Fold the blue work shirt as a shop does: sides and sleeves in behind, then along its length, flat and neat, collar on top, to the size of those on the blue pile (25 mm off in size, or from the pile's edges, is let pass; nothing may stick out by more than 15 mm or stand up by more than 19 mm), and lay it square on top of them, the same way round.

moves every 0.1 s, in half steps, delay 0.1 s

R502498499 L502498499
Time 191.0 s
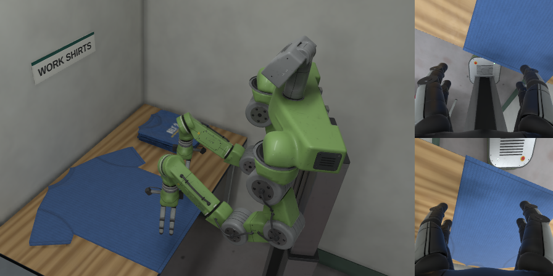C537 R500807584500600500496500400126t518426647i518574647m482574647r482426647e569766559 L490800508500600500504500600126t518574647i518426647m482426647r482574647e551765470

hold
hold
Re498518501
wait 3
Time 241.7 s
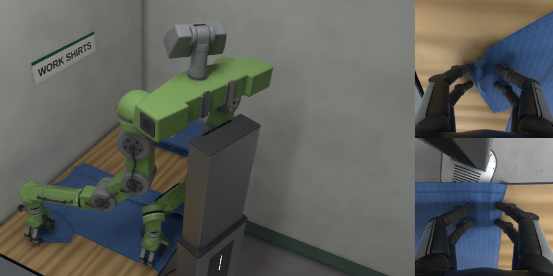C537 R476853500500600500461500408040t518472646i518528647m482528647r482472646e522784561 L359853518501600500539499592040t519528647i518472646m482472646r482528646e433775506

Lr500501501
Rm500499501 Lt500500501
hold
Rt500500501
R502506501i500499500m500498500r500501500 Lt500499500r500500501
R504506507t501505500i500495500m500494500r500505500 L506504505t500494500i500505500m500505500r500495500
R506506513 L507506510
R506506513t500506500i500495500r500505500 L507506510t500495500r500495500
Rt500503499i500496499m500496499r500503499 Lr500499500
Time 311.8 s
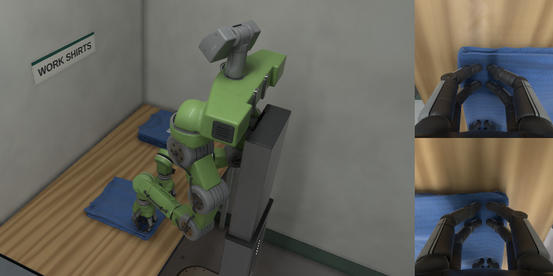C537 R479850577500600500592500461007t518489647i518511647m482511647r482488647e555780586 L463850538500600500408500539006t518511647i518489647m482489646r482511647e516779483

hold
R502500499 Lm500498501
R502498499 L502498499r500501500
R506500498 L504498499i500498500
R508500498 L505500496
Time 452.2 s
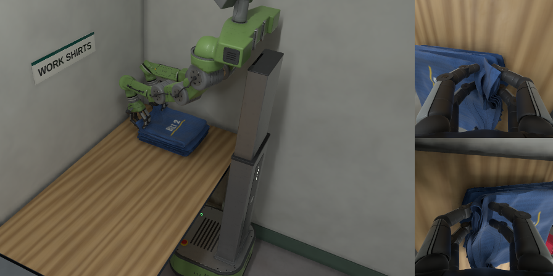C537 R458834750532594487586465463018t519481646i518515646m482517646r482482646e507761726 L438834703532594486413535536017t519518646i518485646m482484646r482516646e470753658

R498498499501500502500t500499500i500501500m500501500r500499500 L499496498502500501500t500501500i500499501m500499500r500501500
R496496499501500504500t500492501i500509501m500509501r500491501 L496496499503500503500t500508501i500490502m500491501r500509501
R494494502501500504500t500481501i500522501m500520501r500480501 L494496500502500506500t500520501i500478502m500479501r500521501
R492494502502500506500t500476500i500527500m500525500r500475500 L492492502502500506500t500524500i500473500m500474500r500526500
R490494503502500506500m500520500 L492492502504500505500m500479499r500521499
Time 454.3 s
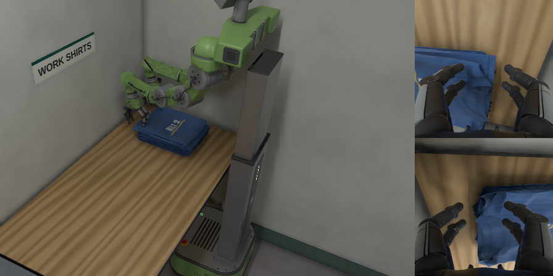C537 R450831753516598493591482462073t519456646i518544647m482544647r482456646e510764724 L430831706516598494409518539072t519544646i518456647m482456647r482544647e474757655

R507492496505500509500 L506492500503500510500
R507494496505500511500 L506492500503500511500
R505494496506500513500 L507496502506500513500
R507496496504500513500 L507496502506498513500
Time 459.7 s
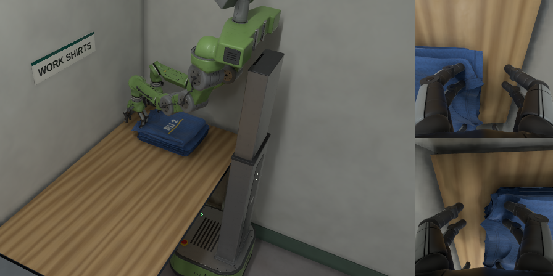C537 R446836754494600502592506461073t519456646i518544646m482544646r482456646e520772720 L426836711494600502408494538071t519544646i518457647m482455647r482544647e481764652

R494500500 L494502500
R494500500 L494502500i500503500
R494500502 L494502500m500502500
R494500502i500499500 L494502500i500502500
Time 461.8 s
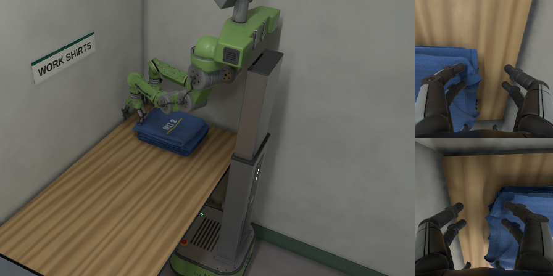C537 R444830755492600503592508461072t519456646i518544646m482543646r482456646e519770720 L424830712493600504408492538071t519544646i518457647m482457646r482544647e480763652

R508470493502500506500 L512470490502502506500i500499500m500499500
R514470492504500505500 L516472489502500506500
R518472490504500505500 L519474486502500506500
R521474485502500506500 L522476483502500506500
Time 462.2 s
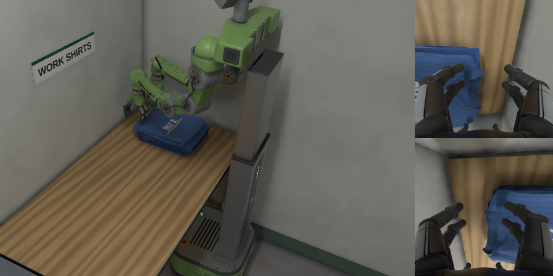C537 R447824754488599505591513462072t519456646i518544646m482544646r482456646e524772718 L427824710488599505409487539072t519544646i518456646m482456646r482544647e485766648

R521476485501500504500 L524478482501500504500
R521480487501500504500 L525480484501500504500
R519484488503500503500 L523484485501500504500
R517488488 L519488486
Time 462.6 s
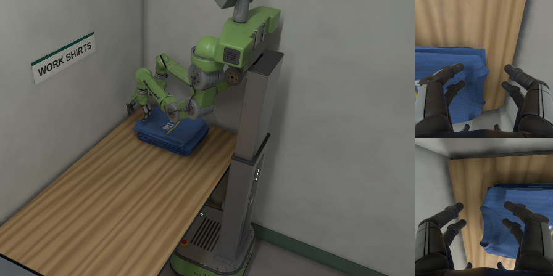C537 R451819751485599507591517462072t519456646i518544646m482544646r482456646e530773715 L432819707484599507409483539072t519544646i518456647m482456646r482544647e490768643

R514490492501500502500 L516492489501500502500
hold
R503498497 L503498497
R501498498
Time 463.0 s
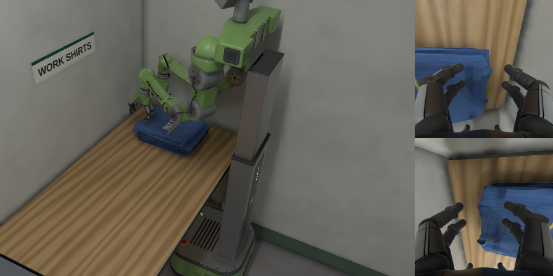C537 R453818750484598507591518462072t519456646i518544646m482544646r482456646e531773714 L434818705484598507409482539072t519544646i518456647m482456646r482544647e492769641

hold
hold
B493500500
B481500500
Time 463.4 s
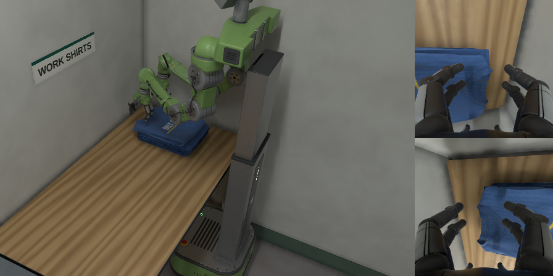C537 R453818750484598507591517462072t519456646i518544646m482544646r482456646e532773714 L434818705484598507409482539072t519544646i518456647m482456646r482544647e493769641

B467500500
B455500500
B446500500
B441500500
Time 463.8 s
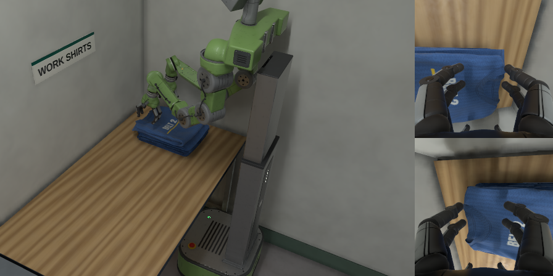C537 R471818743484598507591517462072t519456646i518544646m482544646r482456646e550773706 L452818698484598507409482539072t519544646i518456647m482456646r482544647e511769633

B441500500
B444500501
B452500501
B462500500
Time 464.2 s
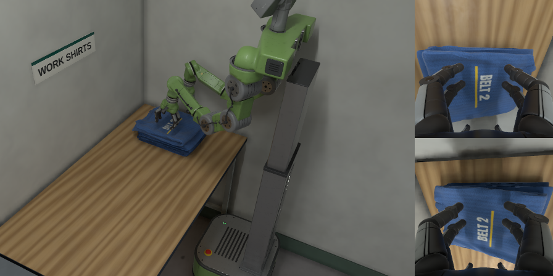C537 R494817733483598507591518462072t519456646i518544646m482544646r482456646e571773697 L475818688483598507409482538072t519544646i518456647m482456646r482544647e532769624

B474500500
B488500500
hold
hold
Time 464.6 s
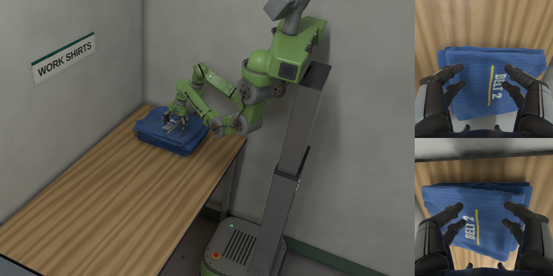C537 R501817730483598507591518462072t519456646i518544646m482544646r482456646e578773694 L482818685483598507409482538072t519544646i518456647m482456646r482544647e539769622

hold
hold
hold
hold
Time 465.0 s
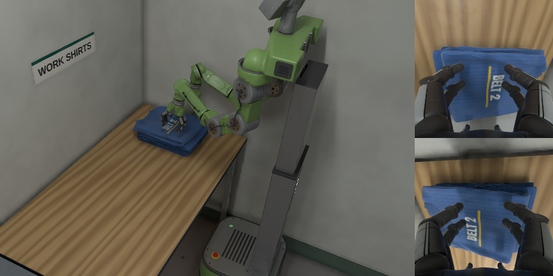C537 R499818731484598507591517462072t519456646i518544646m482544646r482456646e578773694 L480818686484598507409482538072t519544646i518456647m482456646r482544647e539769622

hold
hold
hold
R501500498t500502500i500498500m500498500r500502500 L501500498t500498500i500502500m500502500r500498500
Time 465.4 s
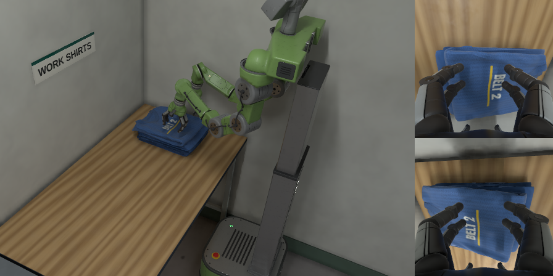C537 R500818730484598507591518462072t519456646i518544646m482544646r482456646e578773694 L481818685484598507409482538072t519544646i518456647m482456646r482544647e539769622

R505498494501500502500t500507500i500492500m500493500r500507500 L505498496501500502500t500493500i500507500m500508500r500493500
R508496493501500504500t500503500i500498500m500498500r500502500 L511498495501500504500t500497500i500502500m500502500r500497500
R510496493501500504500t500509499i500487499m500487499r500513499 L513498494501500504500t500491499i500513499m500513499r500487499
R512498490504500505500t500502500i500498500m500498500r500502500 L513498494504500505500t500498500i500502500m500502500r500498500
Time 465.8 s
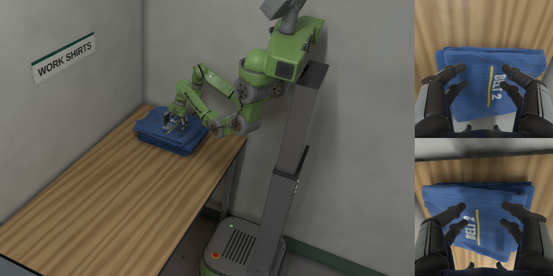C537 R501818729482598507590519462062t519461646i518539646m482539646r482461646e580774693 L482818685482598508410480538062t519539646i518461646m482461646r482539646e541770620

R511500488504500505500t500505500i500495500m500495500r500505500 L513498494504500505500t500495500i500505500m500505500r500495500
R511500488502500506500t500506500i500492499m500492499r500508499 L515500493502500506500t500493500i500510499m500510499r500490499
R513502488502500508500t500517496i500475494m500475494r500525494 L517500493502500508500t500481496i500527493m500526493r500473493
R517502487504500507500t500502500i500497500m500497500r500503500 L519502492504500507500t500498500i500503500m500503500r500497500
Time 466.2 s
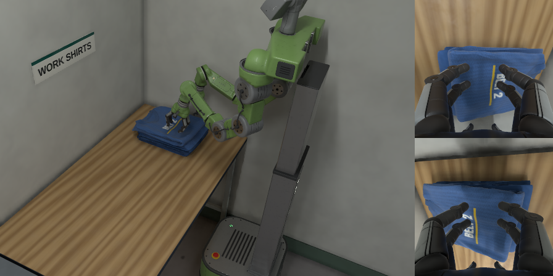C537 R503818727477597510589525462041t519470646i518527645m482527645r482473645e586776690 L485818684477597510411475538039t519529646i518474645m482474645r482526645e545772617

R518500484504500507500t500497501i500506502m500506502r500494502 L522502491505500509500t500504501i500493502m500493502r500507502
R518502484503500510500r500487503 L522502491503500510500
R518504484503500511500 L522502491503500510500i500492501r500508501
R518504484505500511500 L522504491505500511500
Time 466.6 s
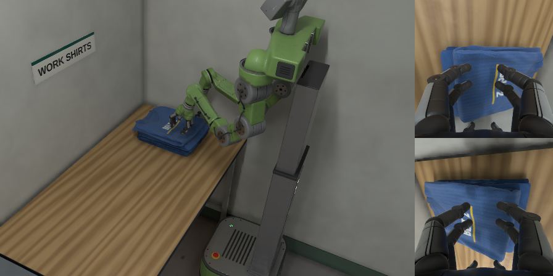C537 R507819724471595512587532463049t519468646i518532647m482532647r482468646e594778687 L489819682470595512413468537048t519532647i518468647m482468647r482532647e550775612

R518502484505500511500t500499500 L522506491505500511500t500501500
R520504484503500511500 L522504491505500511500
R521506485503500511500 L522504489506500513500
R519506486506500513500 L522506491504500513500
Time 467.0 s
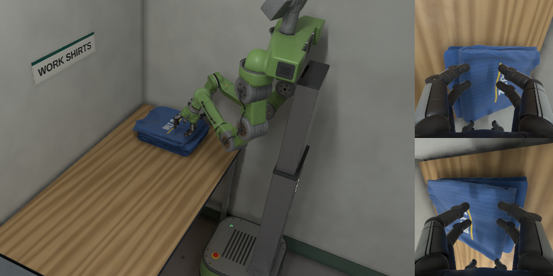C537 R510820721463591516584540464050t519467646i518533647m482533647r482467646e603779683 L494820681462591516416459535050t519533647i518467646m482467647r482533646e555778605

R519506486506500513500 L520508492504500513500
R519506488506500513500 L519506492506500513500
R518508490506500513500 L518508490506500513500
R518508490506500513500 L518510490506500513500
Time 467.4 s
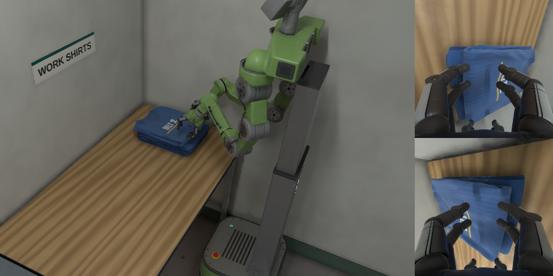C537 R514821719454587520580550466050t519467646i518533647m482533647r482467646e613779679 L497821679453586519421449534050t519533647i518467646m482467647r482533646e560779598

R518510490504500513500 L520510492506500513500
R519512492504500513500 L519512492506500513500
R517512493506500513500 L516514491506500513500
R517514493506500513500 L516516491506500513500
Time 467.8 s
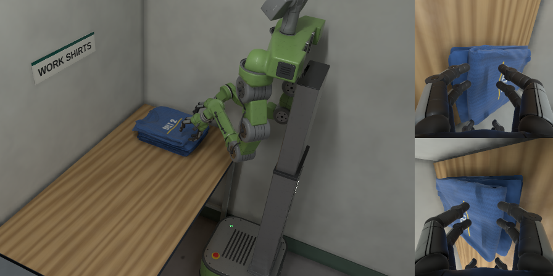C537 R517824718446581523575558468050t519467646i518533647m482533647r482467646e622778675 L501824678445580523426440531050t519533647i518467646m482467647r482533646e563781592

R515516493506500513500 L515518493506500513500
R511516495506500513500 L511518495506500513500
R511516495503500511500 L509520495505500511500
R509518495503500511500 L505520496505500511500
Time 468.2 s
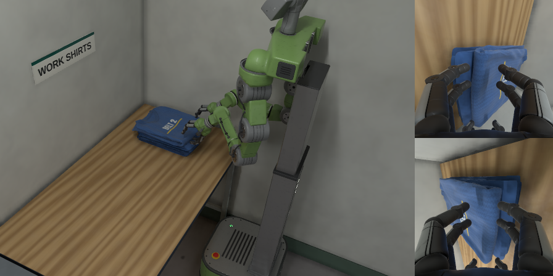C537 R520827717439575526569566471050t519467646i518533647m482533647r482467646e629777672 L503828677438574526432432529050t519533647i518467646m482467647r482533646e564781586

R505518496505500511500 L502518499505500509500
R501522498505500509500 L494518502502500508500
R496522499504500507500 L489516505502502508500
R490512503502500506500 L485510505
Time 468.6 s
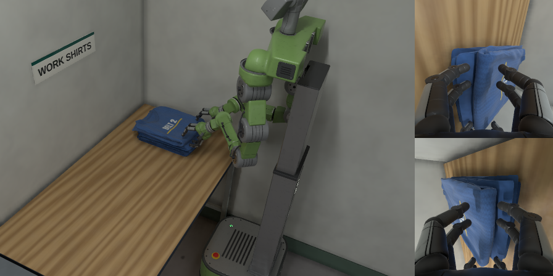C537 R520832716434570528564572473050t519467646i518533647m482533647r482467646e632776672 L502832677433569528437427527050t519533647i518467646m482467647r482533646e564782586

R487504504501500504500 L483502507
R485502507 L483500507
R485502507 L483500505
R485498507 L485500505
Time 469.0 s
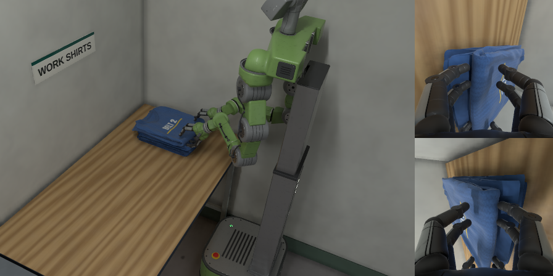C537 R516833718433569529563573473050t519467646i518533647m482533647r482467646e629778673 L498833679433569528437427527050t519533647i518467646m482467647r482533646e564782588

R487498504 L487498504
R490500503 L489498503
R492500502 L492500502
R496498501 L496500501
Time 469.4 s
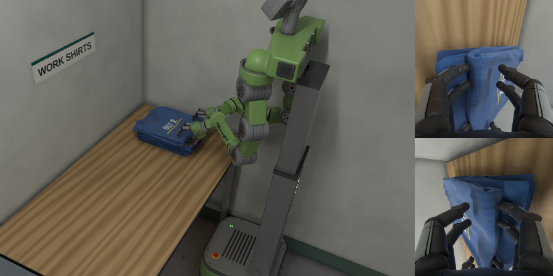C537 R514833719433569529563573473050t519467646i518533647m482533647r482467646e627779674 L495833680433569528437427527050t519533647i518467646m482467647r482533646e563782590

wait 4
R500500500
hold
R500500500
hold
hold
R501500498501500502500e504510499 L502498499502500501500e500498500
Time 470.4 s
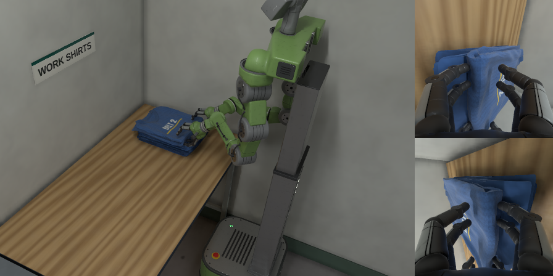C537 R514833719433569529563573473050t519467646i518533647m482533647r482467646e627779674 L495833680433569528437427527050t519533647i518467646m482467647r482533646e563782590

R501498498501502504500 L502498499504500505500e503500495
R500496500502502506500 L502498499502502508500
R500494500504502507500 L502496499502504508500
R502496499504504507500 L502496499504504507500
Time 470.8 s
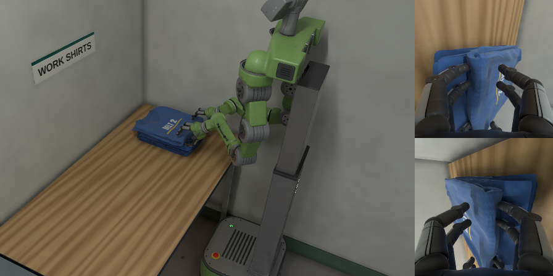C537 R514832719431566530561575474050t519467646i518533647m482533647r482467646e628780673 L495832680431565530440424526050t519533647i518467646m482467647r482533646e564783588

R504496499503504510500 L502496499505504509500
R502496499505504511500 L502496499505504509500
R502496499505504511500 L501496498505504511500
R502496499505504511500 L501496498505504511500
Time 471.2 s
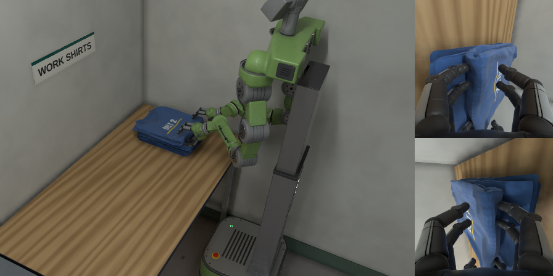C537 R514831719428560534554580475050t519467646i518533647m482533647r482467646e631779674 L496831680428560535446420525050t519533647i518467646m482467647r482533646e565783586

R504496499505506511500 L503498497505504511500
R504496499505504511500 L501498498506504513500
R502496499506502513500 L502496499508502512500
R502498499506502513500 L504496499508502512500
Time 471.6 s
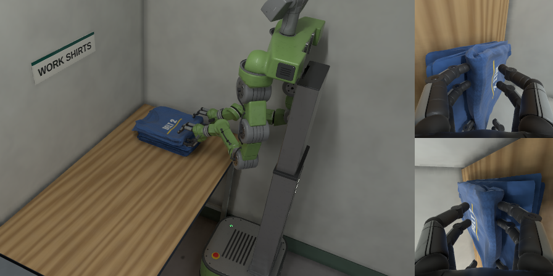C537 R514830719424552539547585476050t519467646i518533647m482533647r482467646e634779674 L496830680424551539454414523050t519533647i518467646m482467647r482533646e565783583

R501496498506502513500 L503496497506502513500
R503496497508502512500 L501496498505502511500
R501496498507502510500 L502496499505502511500
R502496499505502511500 L502496499505502511500
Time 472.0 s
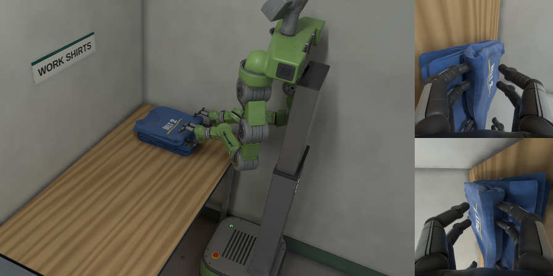C537 R515829719420543542538590480050t519467646i518533647m482533647r482467646e636779675 L496829680420543542462410520050t519533647i518467646m482467647r482533646e565783581

R502496499505502511500 L501498498505500511500
R501496498505500509500 L501498498505500509500
R501496498502500508500 L502498499504502507500
R502498499502502506500 L502498499504502505500
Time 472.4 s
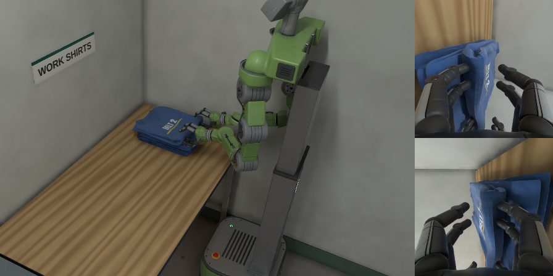C537 R515828719418536544532593483050t519467646i518533647m482533647r482467646e637779676 L496828680418535544469406517050t519533647i518467646m482467647r482533646e565784580

R502500499504502505500 L502498499504500505500
hold
hold
hold
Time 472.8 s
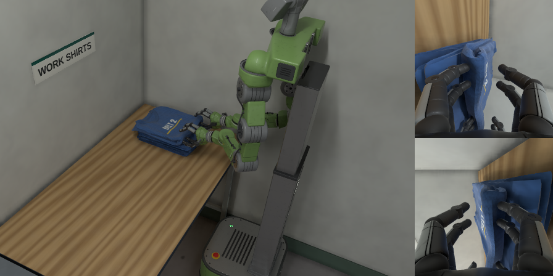C537 R515828719417533546529594484050t519467646i518533647m482533647r482467646e637779677 L497828680417532545471405515050t519533647i518467646m482467647r482533646e565784580

hold
hold
R499498498
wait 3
R501502498t500505500i500494500m500494500r500505500 L499502498t500494500i500505500m500506500r500495500
R501504498t500511500i500488500m500488500r500511500 L499506498t500489500i500511500m500512500r500489500
